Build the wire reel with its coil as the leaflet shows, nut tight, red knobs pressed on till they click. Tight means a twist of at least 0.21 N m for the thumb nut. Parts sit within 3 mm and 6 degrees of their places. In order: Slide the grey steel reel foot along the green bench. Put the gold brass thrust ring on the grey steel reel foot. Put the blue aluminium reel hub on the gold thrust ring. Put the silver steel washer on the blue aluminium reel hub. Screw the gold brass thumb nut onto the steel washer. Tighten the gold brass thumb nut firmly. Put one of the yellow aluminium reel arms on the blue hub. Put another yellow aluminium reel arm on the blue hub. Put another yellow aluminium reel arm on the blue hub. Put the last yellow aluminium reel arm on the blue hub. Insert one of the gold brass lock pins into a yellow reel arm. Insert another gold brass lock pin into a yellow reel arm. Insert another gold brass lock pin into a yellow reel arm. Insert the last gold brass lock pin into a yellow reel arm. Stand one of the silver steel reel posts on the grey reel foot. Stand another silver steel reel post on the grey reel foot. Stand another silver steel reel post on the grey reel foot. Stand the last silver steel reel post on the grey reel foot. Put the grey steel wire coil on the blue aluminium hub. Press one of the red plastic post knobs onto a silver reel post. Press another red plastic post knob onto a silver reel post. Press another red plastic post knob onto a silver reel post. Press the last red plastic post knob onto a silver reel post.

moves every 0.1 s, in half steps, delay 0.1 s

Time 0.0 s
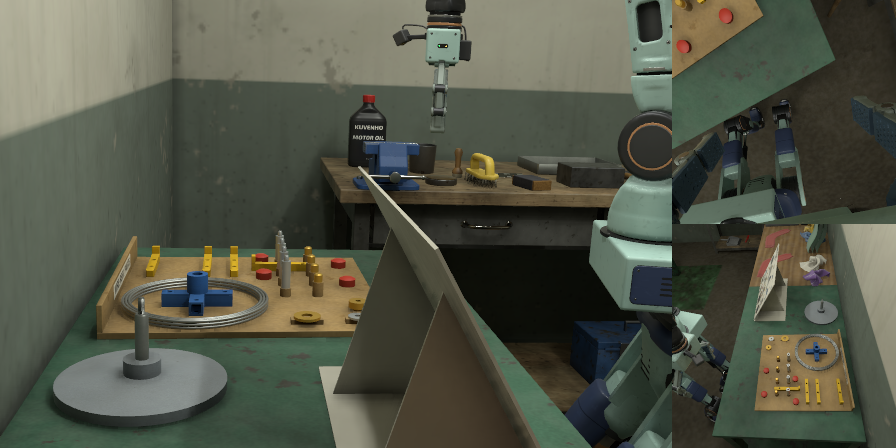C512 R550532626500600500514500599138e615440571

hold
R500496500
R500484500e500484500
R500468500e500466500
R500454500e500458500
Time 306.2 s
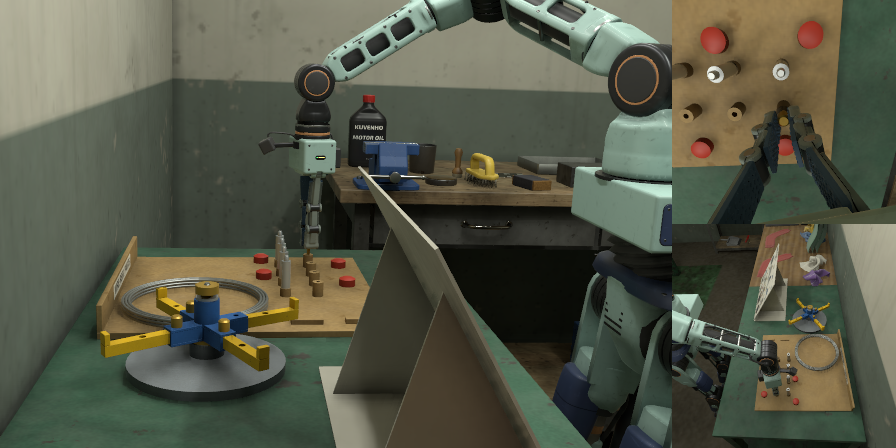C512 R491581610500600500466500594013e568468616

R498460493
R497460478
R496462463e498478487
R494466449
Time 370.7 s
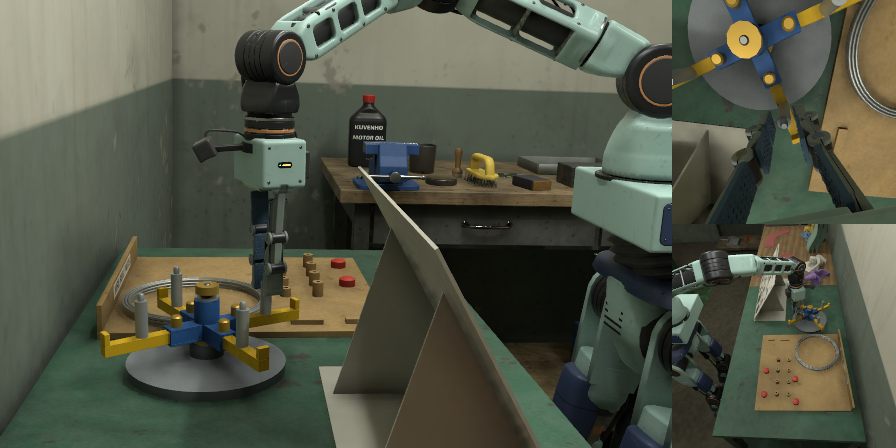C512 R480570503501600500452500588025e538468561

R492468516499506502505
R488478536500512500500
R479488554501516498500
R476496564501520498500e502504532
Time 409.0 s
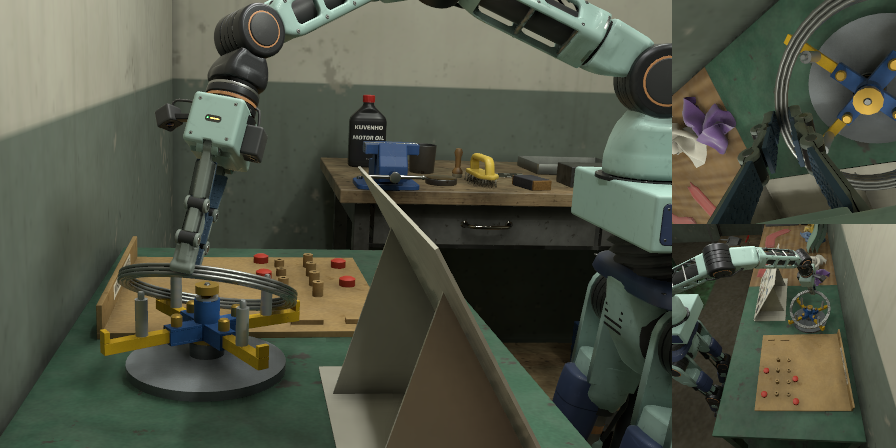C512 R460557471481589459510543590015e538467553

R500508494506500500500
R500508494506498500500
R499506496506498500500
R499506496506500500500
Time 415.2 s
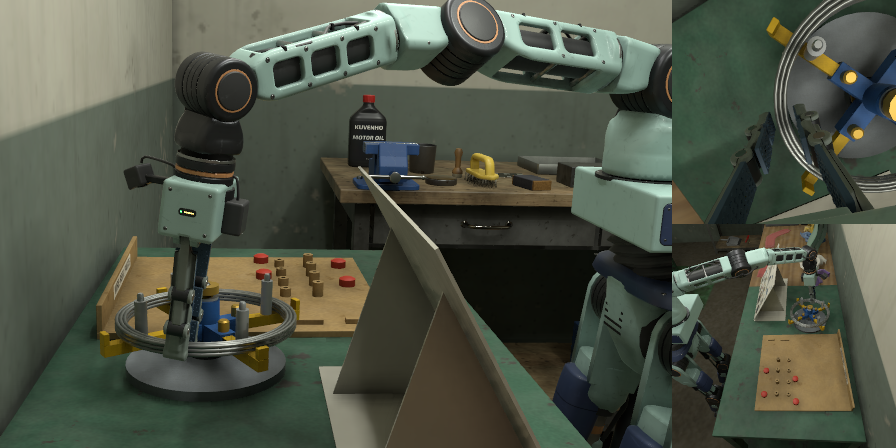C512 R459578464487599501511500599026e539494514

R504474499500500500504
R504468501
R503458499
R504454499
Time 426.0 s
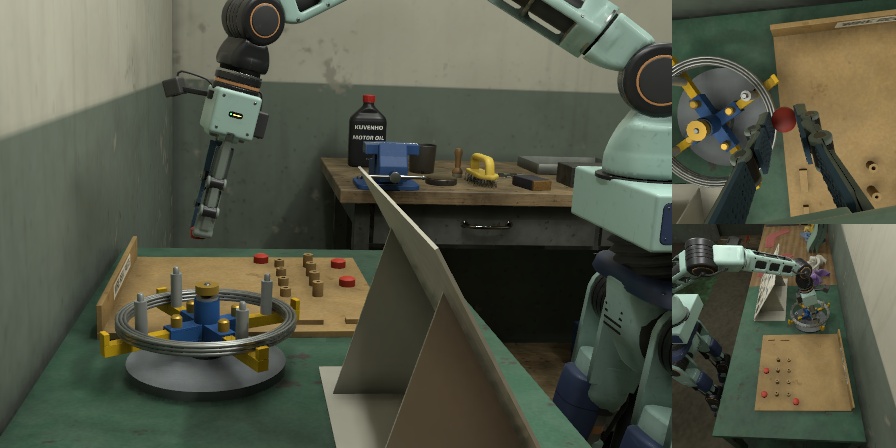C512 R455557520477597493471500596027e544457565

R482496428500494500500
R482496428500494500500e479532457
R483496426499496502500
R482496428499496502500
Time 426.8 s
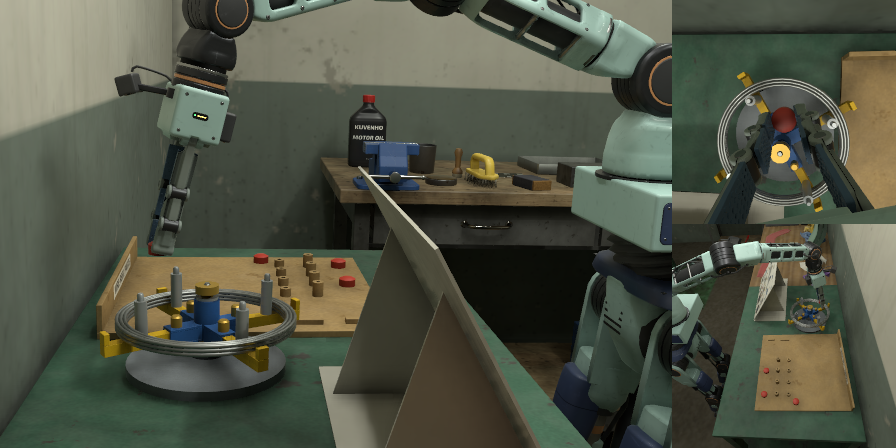C512 R448555489478597491464500593027e537470543

R490502454
R493504464499498502500
R495506471
R497508478
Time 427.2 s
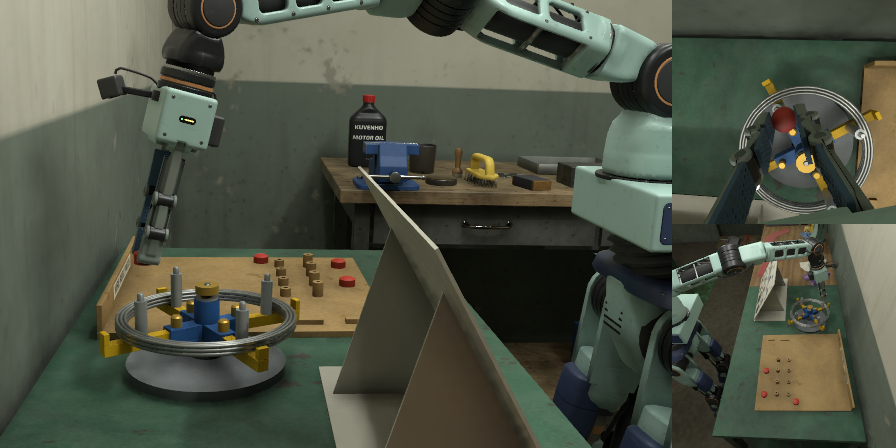C512 R446556480478597491462500592027e536477534

R500508483
hold
hold
R500500500
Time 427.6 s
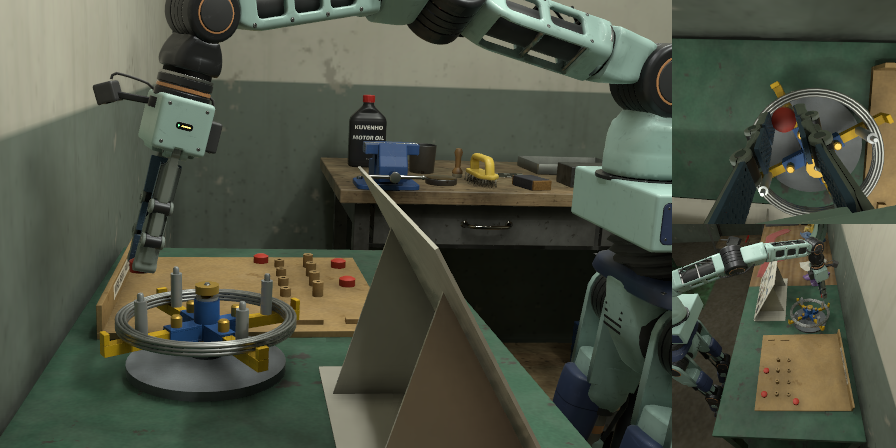C512 R446557477478597491462500592027e536480530

hold
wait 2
R499502502
R497504503
R497506503
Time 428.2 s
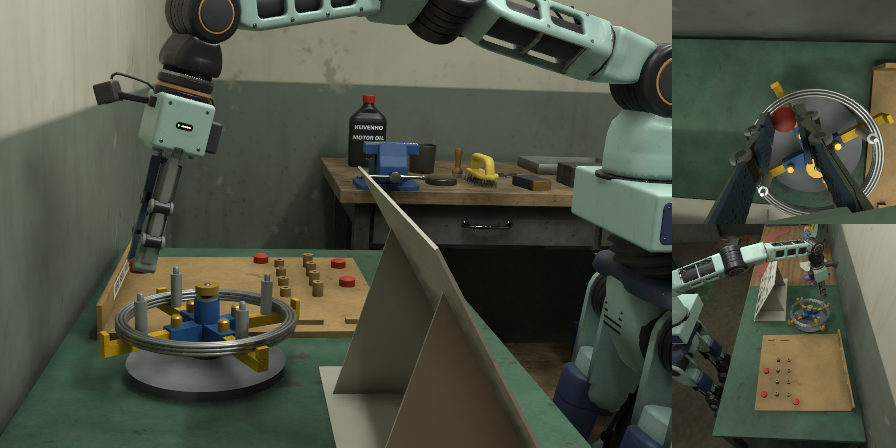C512 R446557477478597491462500592027e536480530

R500508500
R502510501
R500512500
R500512500
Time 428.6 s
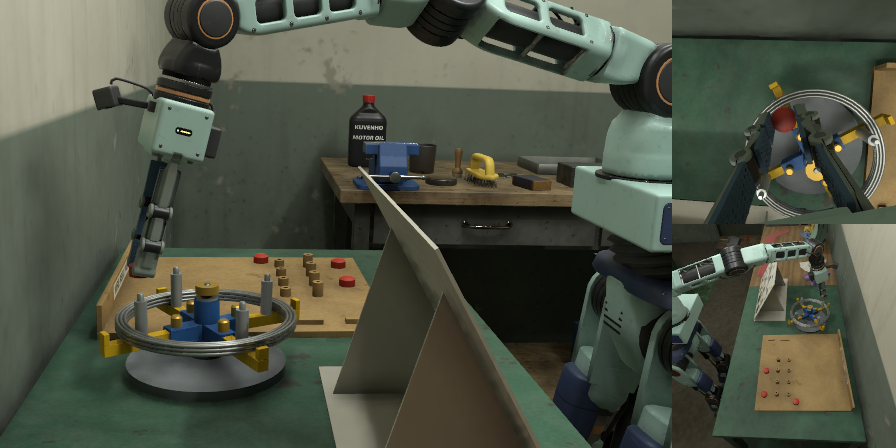C512 R446558477478597491462500592027e536481530

R500512500
R500510500
R500510500
R500512500
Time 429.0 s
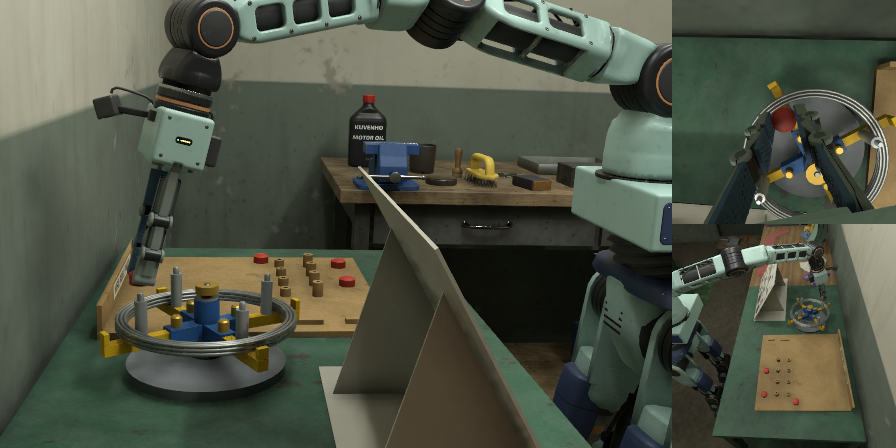C512 R446561478478597491462500592027e535482530

R500510500
R500508500
R500506500
R500508500
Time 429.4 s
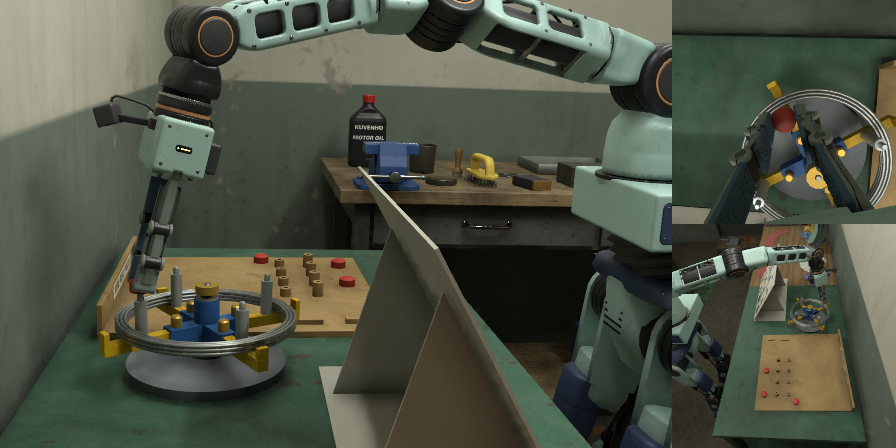C512 R446563478478597491462500592027e535483530

R500508500
R500508500
R500506500
R500506500
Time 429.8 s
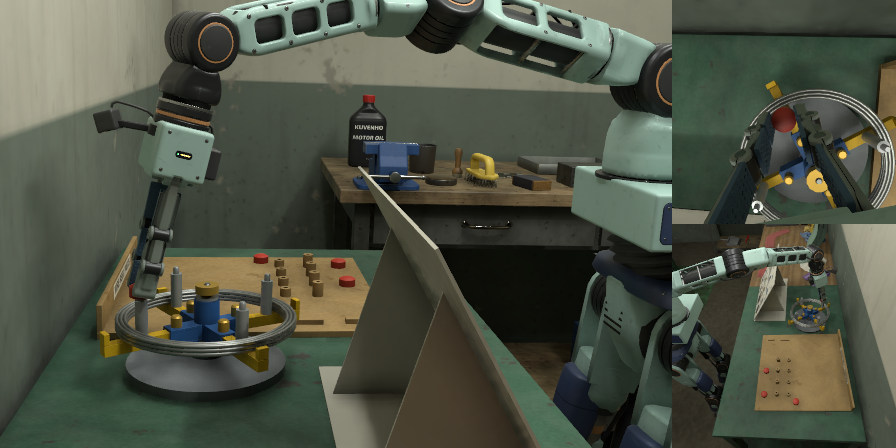C512 R446565478478597491462500592027e535483530

R500506500
R500506500
R500508500
hold
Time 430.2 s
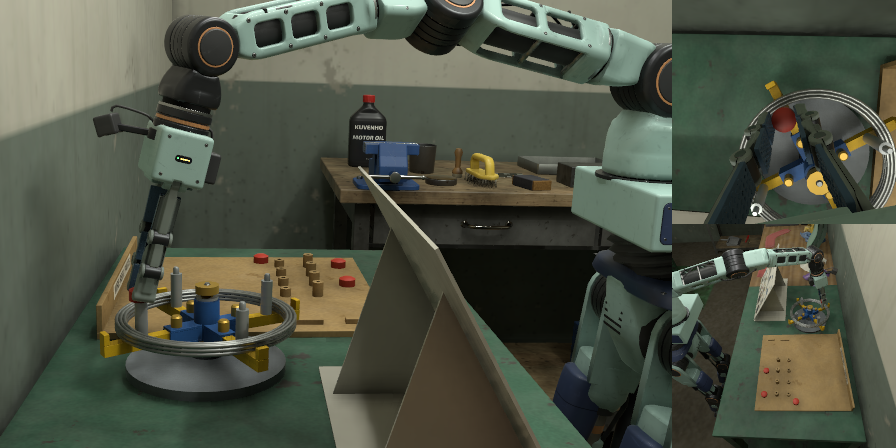C512 R446566478478597491462500592027e535484530

hold
hold
R502508501
R502510501
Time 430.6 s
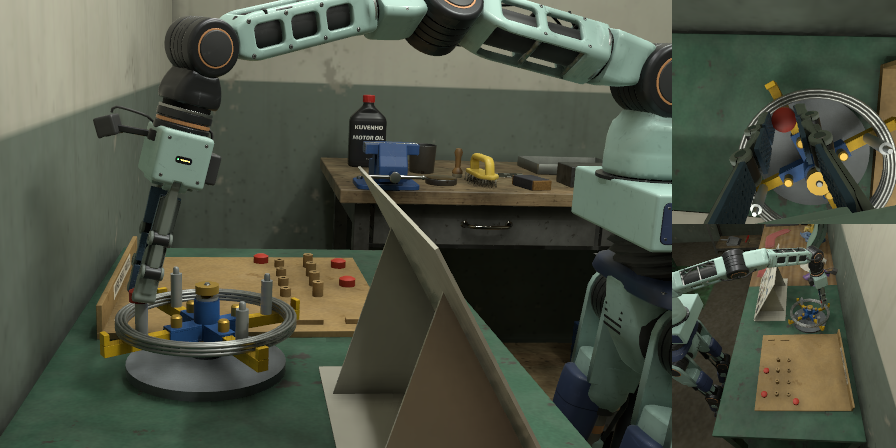C512 R446566478478597491462500592027e535484530

hold
R500512500
hold
hold
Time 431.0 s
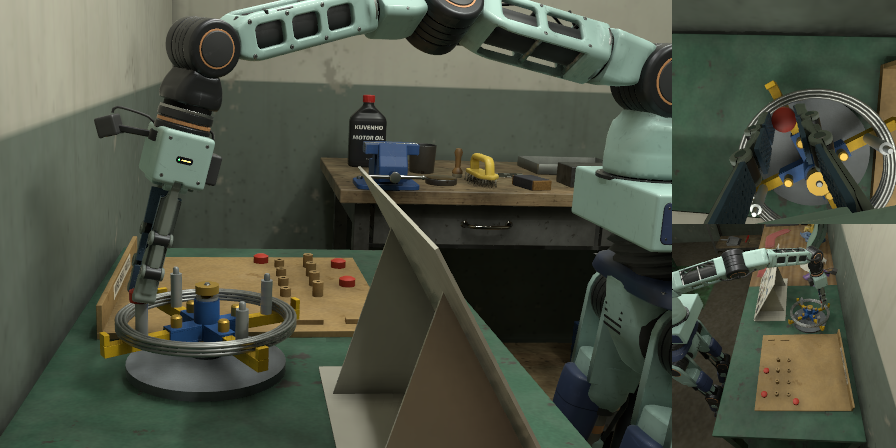C512 R446566478477597491462500592027e535484531

hold
R500510500
R500506500
R502504501
R502500501
R500498500
R500498500501500498500
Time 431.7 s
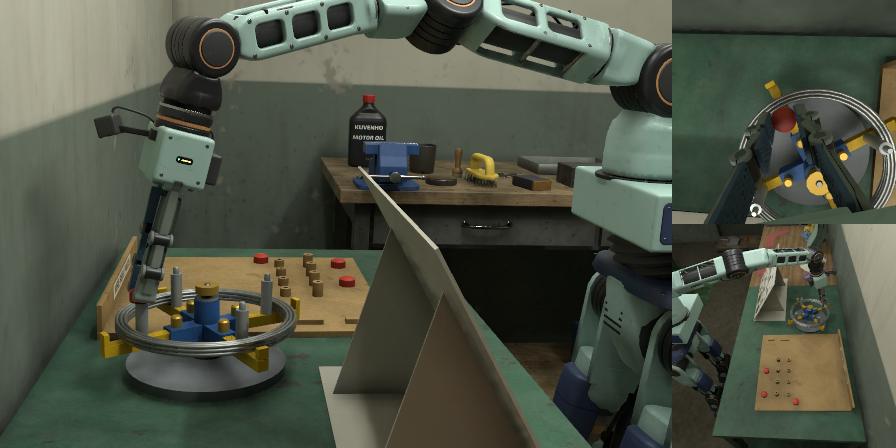C512 R446566478477597491462500592027e535483531

R500496500
hold
R500496500
hold
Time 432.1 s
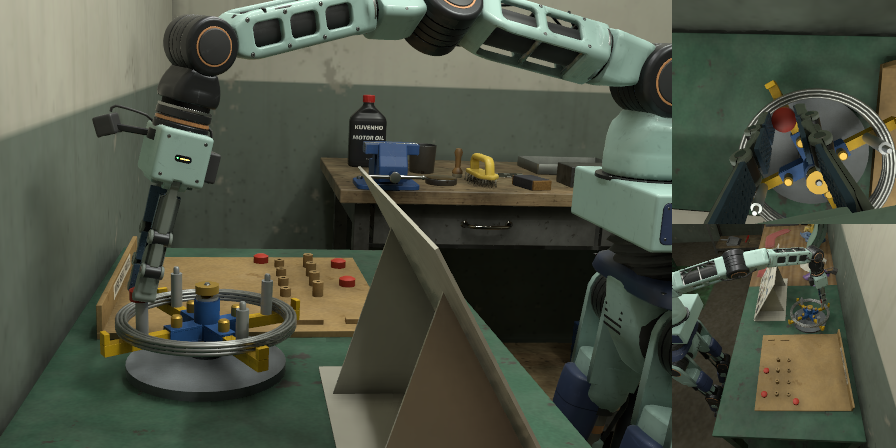C512 R446566478478597491462500592027e535484530

hold
hold
R500502500
R500504500
R500506500
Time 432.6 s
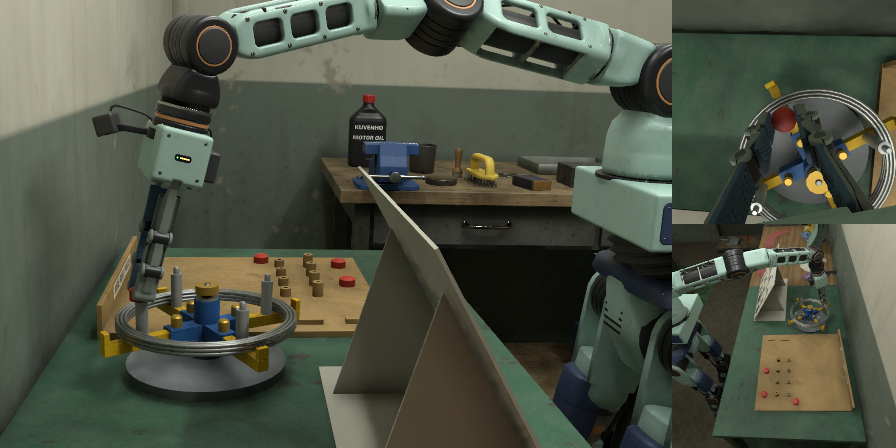C512 R446566478478597491462500592027e535484530

R502506501
R502506501
hold
hold
R500504500500500500514
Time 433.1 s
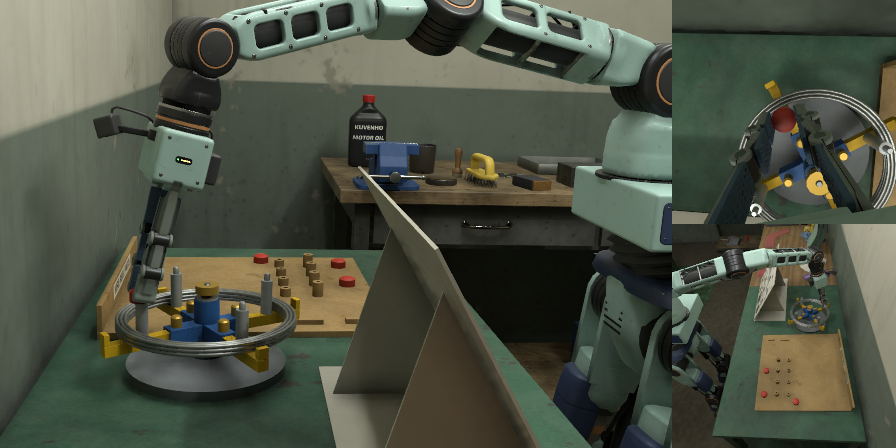C512 R446566478478597491462500592027e535484530

R500502500500500500512
hold
hold
hold
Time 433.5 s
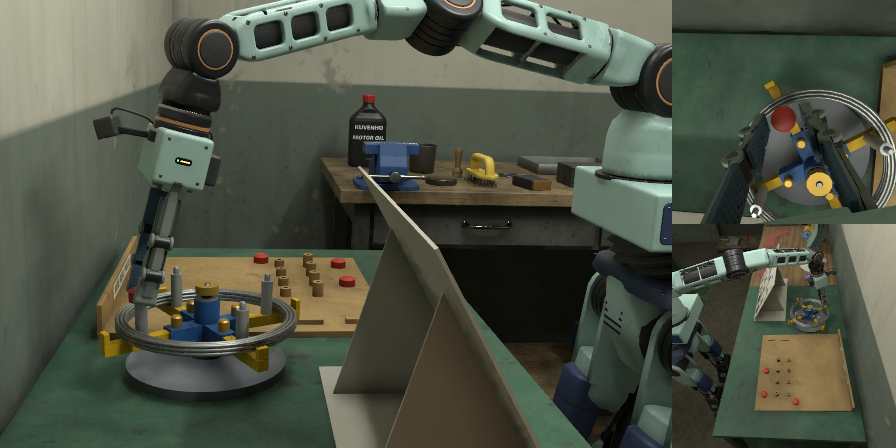C512 R446567478478597491462500592039e535484530

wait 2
R502492501
R502484501
R500474500
R500468500501500498504
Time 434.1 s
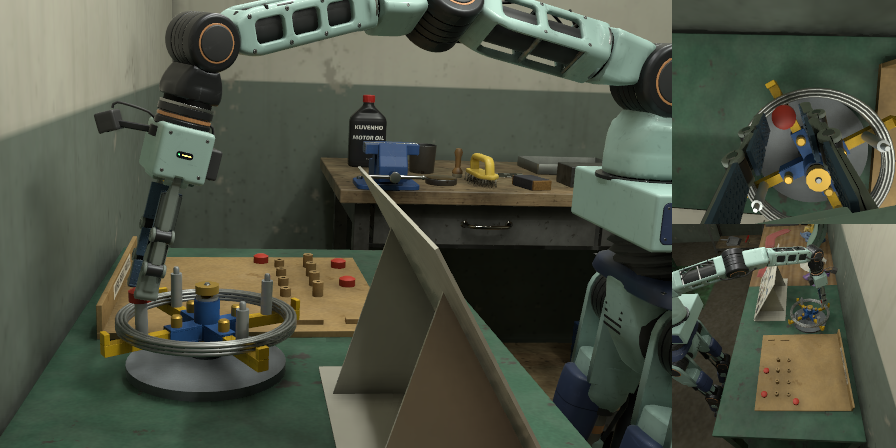C512 R446564478478597491462500592039e535483531

R501464504
R504464514e502480518
R507472534500504500497
R512484553501506498500
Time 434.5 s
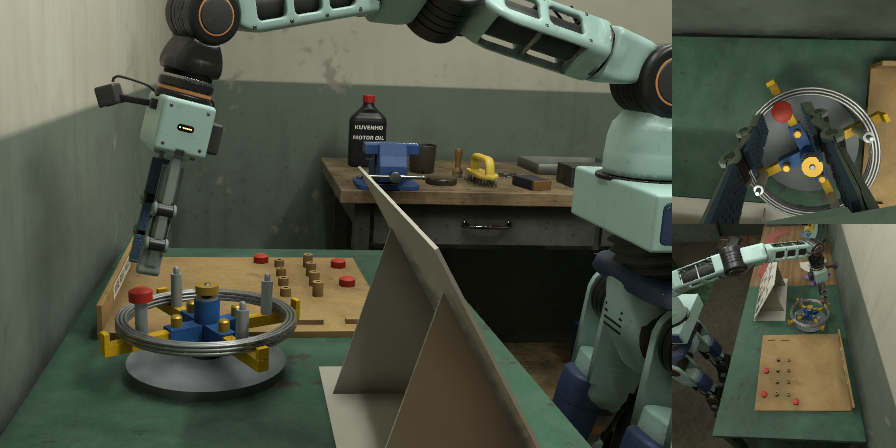C512 R446557480478597491462500593043e536480532

R516492565501508496500
R518496572501508496500
R518496572501508498500
R517498574501508496500
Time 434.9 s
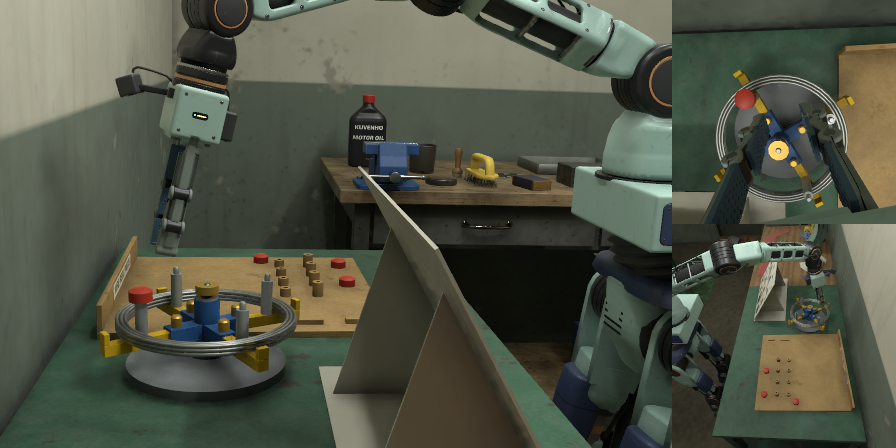C512 R450555494479598493468500595040e537470543

R518498572501508496500e509474554
R517498574501508496500
R517500574501508496500
R515502573499508496500
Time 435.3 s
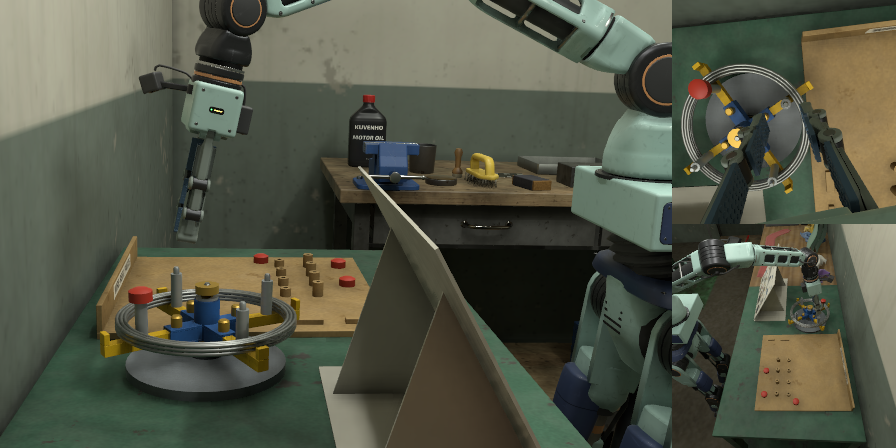C512 R453555510481598495473500596040e540463555

R513506572499508496500
R511508572501508496500
R513512572501508496500
R512510570501506498500
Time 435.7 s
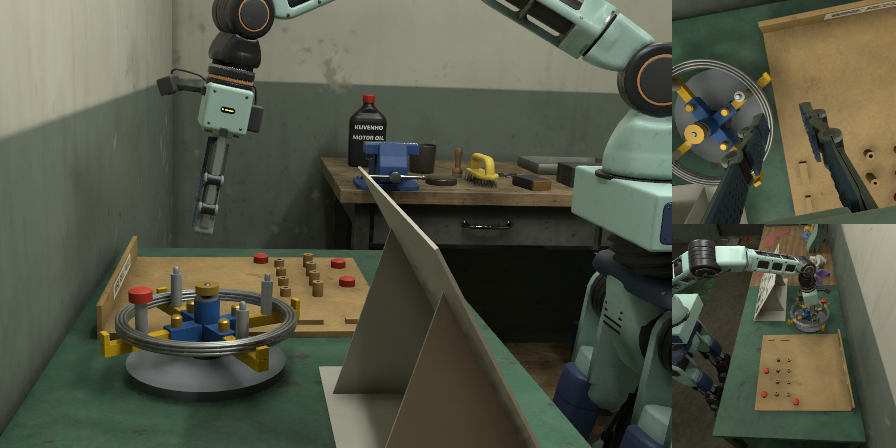C512 R456556526483598496479500598040e543459564

R509510571501506498500
R511512572501508496500e510500539
R511512572501508496500
R511512573501508498500
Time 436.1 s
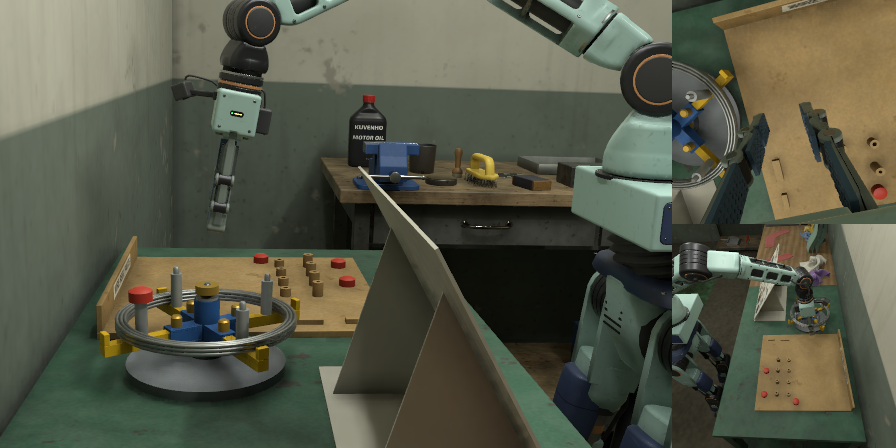C512 R459559541484599497485500599040e546457572

R511510572501508498500
R511510572501508498500
R511510572501506498500
R513510574501506496500
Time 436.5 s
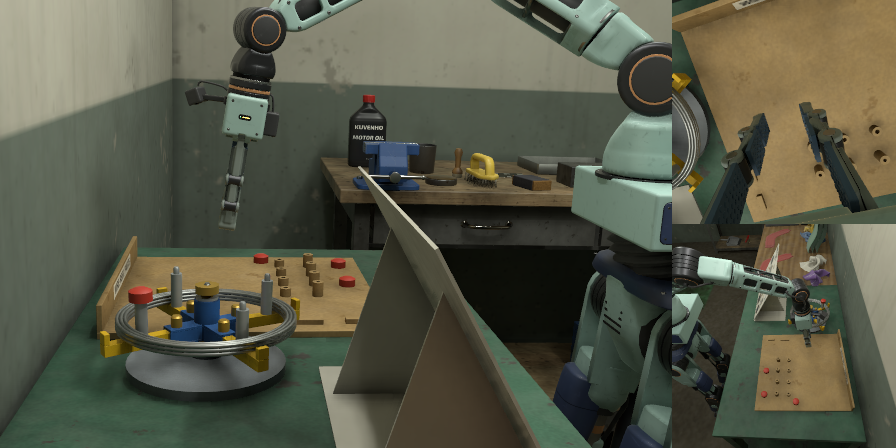C512 R461561557485599499490500600040e549456580

R511510572501508496500
R511512572501508498500e513510536
R513514572501506498500
R515514573499506497500
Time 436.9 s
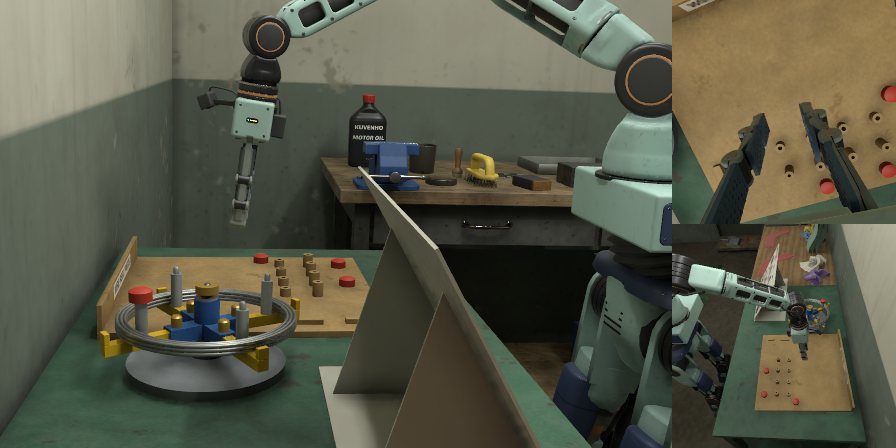C512 R464563573487599500496500600040e551457587

R513514572499506497500
R512514570501506498500
R511514572501506498500
R511514572501506498500
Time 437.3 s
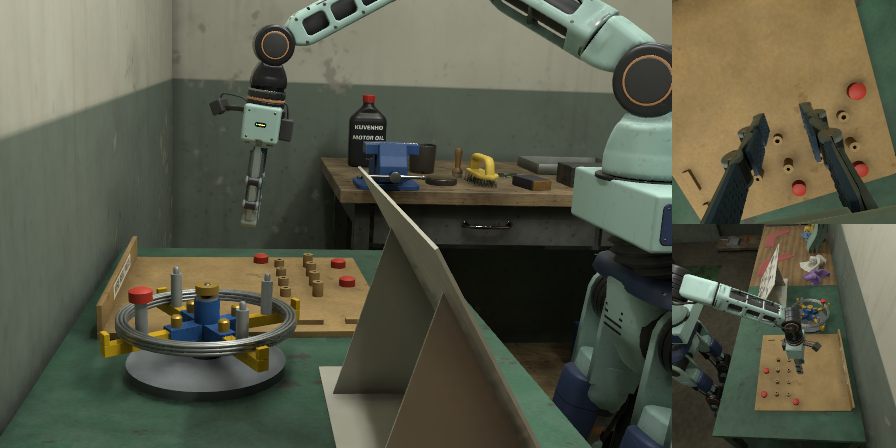C512 R467566588489599500500500600040e554459594

R511514572
R512516570501504498500
R510520563501506498500e507520530
R506526557
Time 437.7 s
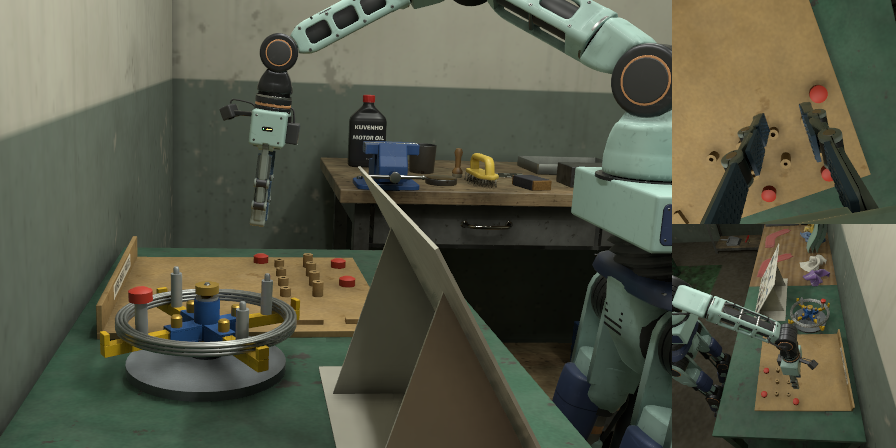C512 R469570604490600500504500600040e556463600

R503534546
R502538532
R499536523
R498530518502502501500
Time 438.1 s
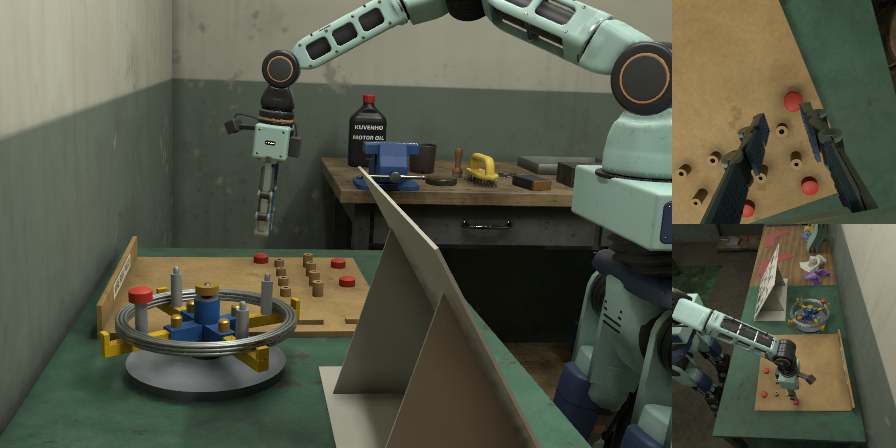C512 R470577613491600500505500600040e556469605

R497524514
R499518508
R499508504
hold
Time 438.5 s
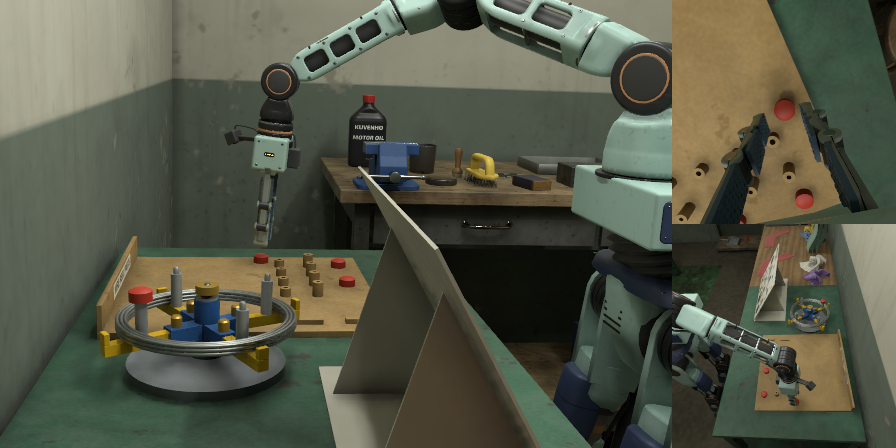C512 R470582616491600501506500600040e555473606

R500500500
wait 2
R500502500
R500508500
R500514500
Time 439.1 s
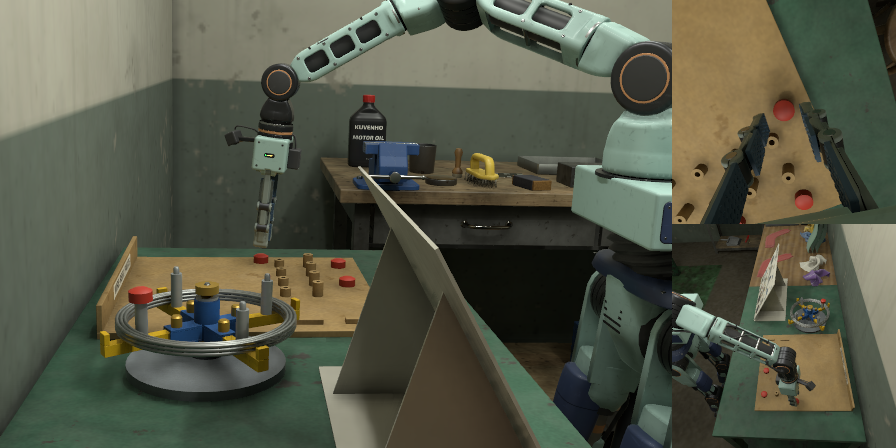C512 R470582616490600501506500600040e555473606

R498516499
R498520499
R500524500500500500503
R500522500
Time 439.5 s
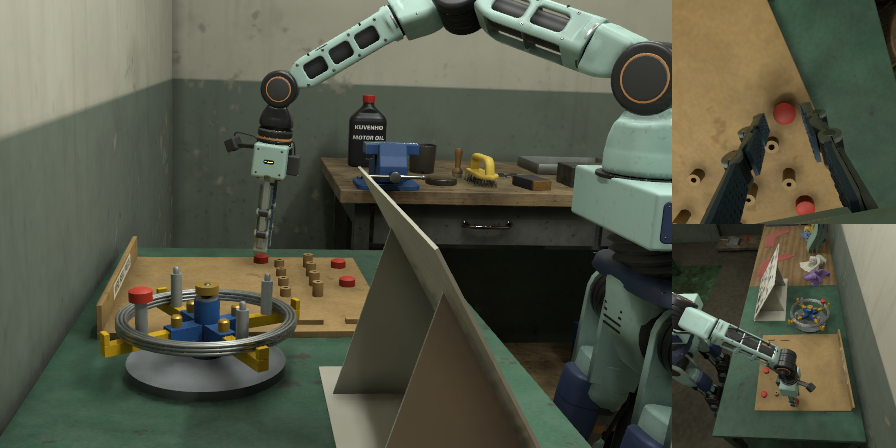C512 R469586616490600501505500600040e554475606

R499518502500500500497
R499514502
R499510502
hold
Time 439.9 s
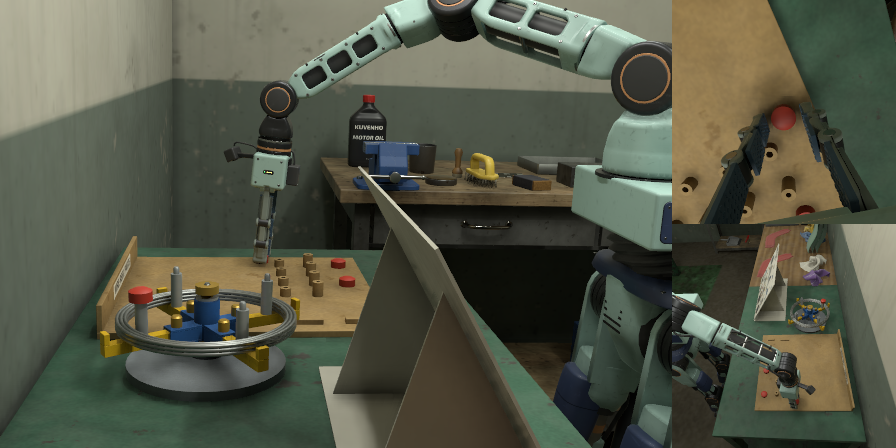C512 R469590616491600501506500600038e553478606

hold
R501500498499500502476
hold
R500500500500500500500
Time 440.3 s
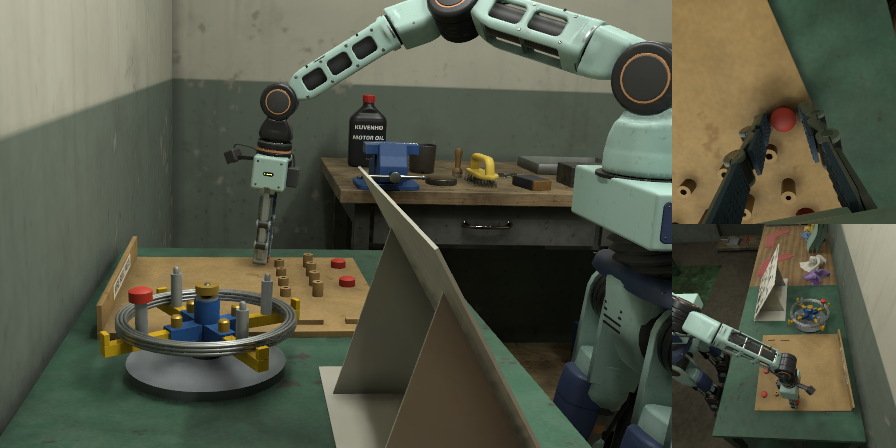C512 R469591616490600501505500600033e553478606

hold
hold
hold
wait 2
R500492500
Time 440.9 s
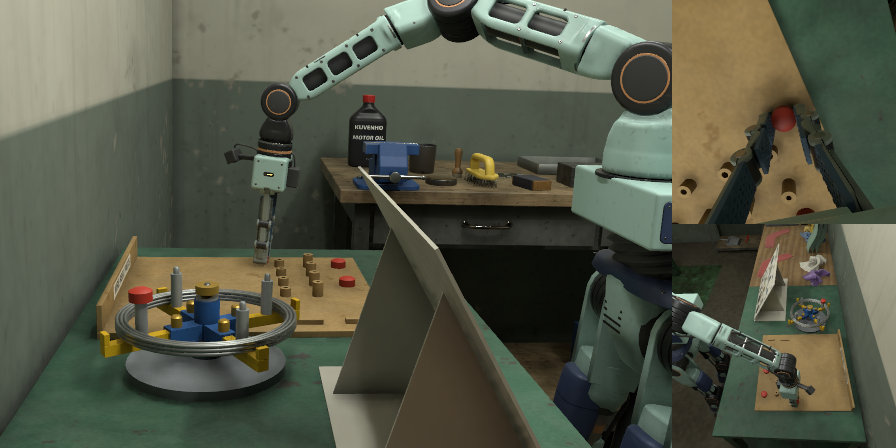C512 R469591616490600501505500600026e553478606

R500484500
R500476500
R500472500
R499466497e508486501
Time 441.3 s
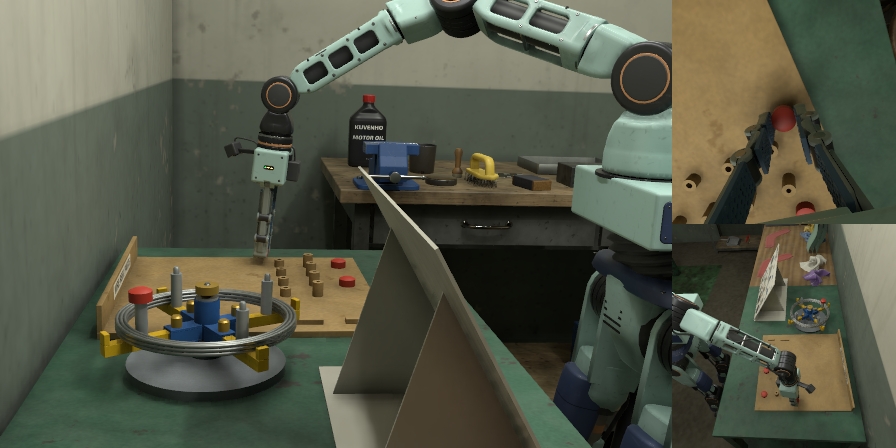C512 R469587616490599501505500600026e553476606

R499462491
R495464477500498500500
R491468463500496500500
R490474448501496498500
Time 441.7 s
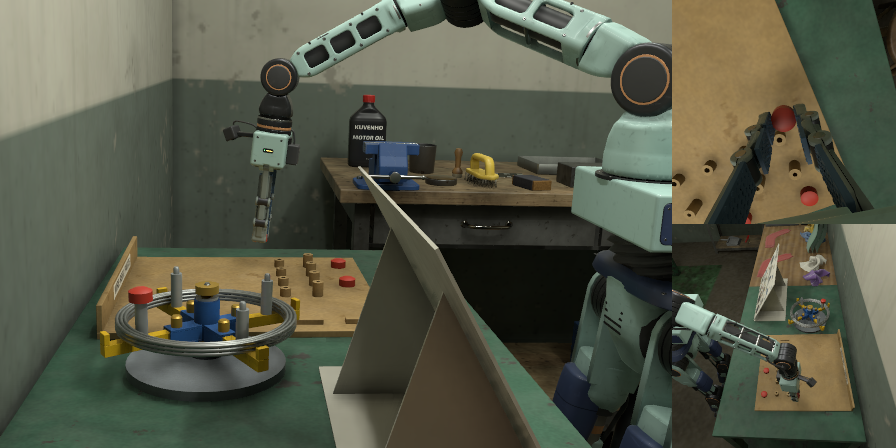C512 R469580613490599501505500600026e555471605

R490476435499494497500
R487476428500494500500
R487476428500494500500
R487478428500494500500e489486475
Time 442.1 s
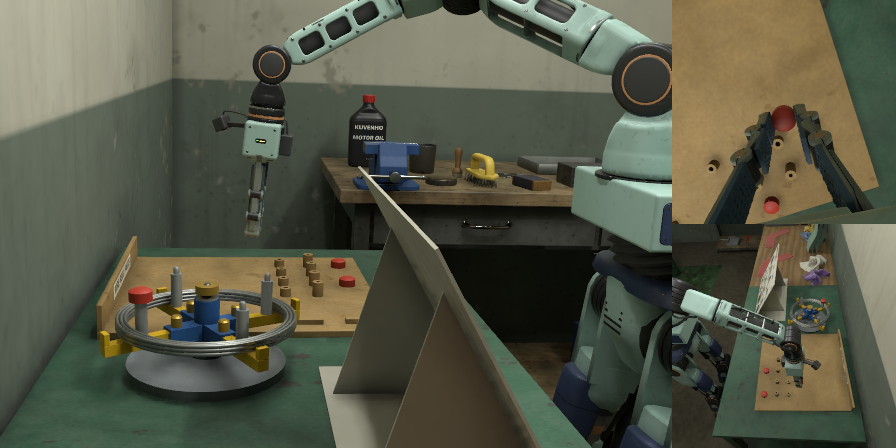C512 R466573598490600500500500600026e553467599

R486478430498494499500
R488478430498494499500
R489478428500494500500
R489478428500494500500
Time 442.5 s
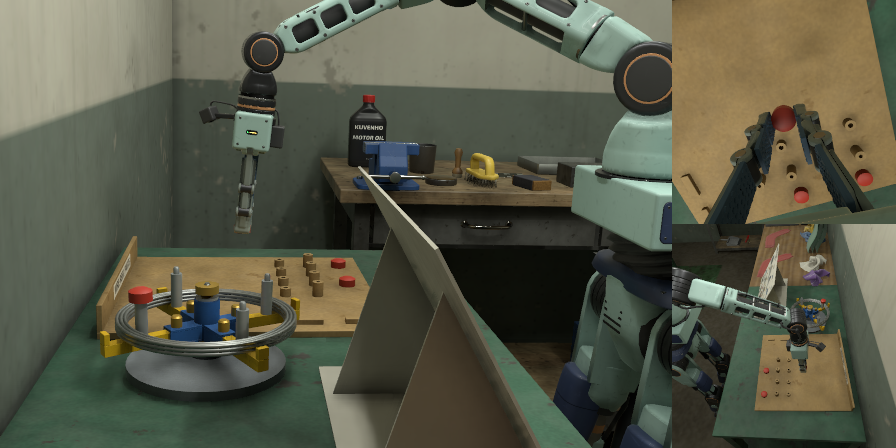C512 R463569583491600500496500600026e550464593

R487478428
R486478430500496500500
R489478428500494500500
R489480428499494502500e489500471
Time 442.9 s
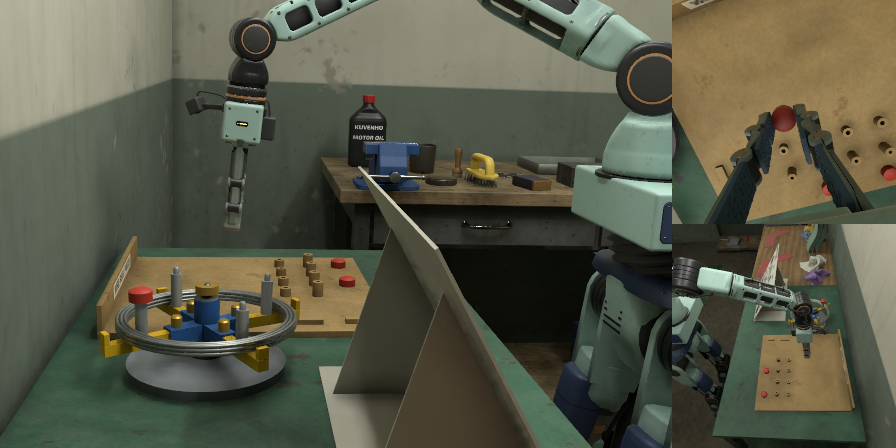C512 R461564569491600500493500600026e548461585

R488482430499494502500
R487486428498494499500
R486488423498494499500
R487490426500496500500
